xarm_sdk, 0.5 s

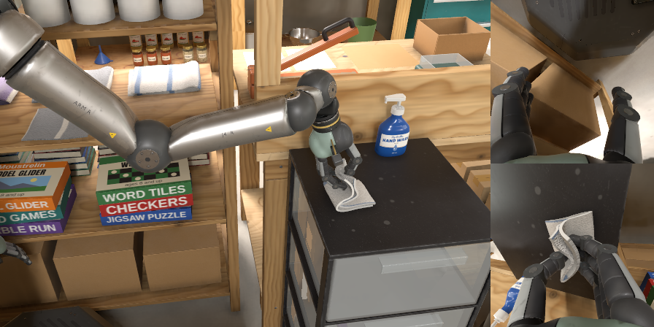R 553 -659 939, 22 -23 -95, -65 69 -32, 5, tips 0 -11 145, 23 3 146, 0 11 149, -23 1 146. L 98 248 437, 9 0 -100, -97 21 -9, 126, tips 0 75 145, 23 -74 147, 0 -74 147, -23 -74 147. Camera -237 -1004 1571, 64 50 -58, 61 -79 -1
right.set_servo_cartesian([552.8, -659.4, 938.7, -161.6, 0.1, -136.8])
right.set_gripper_position(32)
right.move_thumb(0.0, -10.9, 145.4)
right.move_index(23.0, 3.3, 146.1)
right.move_middle(0.0, 11.5, 149.1)
right.move_ring(-23.0, 1.3, 146.0)
left.set_servo_cartesian([98.1, 247.5, 437.0, -174.8, 1.4, -102.3])
left.set_gripper_position(850)
left.move_thumb(0.0, 75.3, 145.1)
left.move_index(23.0, -73.6, 146.7)
left.move_middle(0.0, -73.6, 146.7)
left.move_ring(-23.0, -73.6, 146.7)

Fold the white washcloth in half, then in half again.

right.set_servo_cartesian([554.5, -664.3, 929.0, -162.1, 0.2, -136.7])
right.set_gripper_position(0)
right.move_thumb(0.0, -0.4, 140.9)
right.move_index(23.0, 0.8, 144.7)
right.move_middle(0.0, 0.9, 144.7)
right.move_ring(-23.0, -1.3, 144.5)
left.set_servo_cartesian([98.0, 247.7, 436.9, -174.8, 1.4, -102.3])
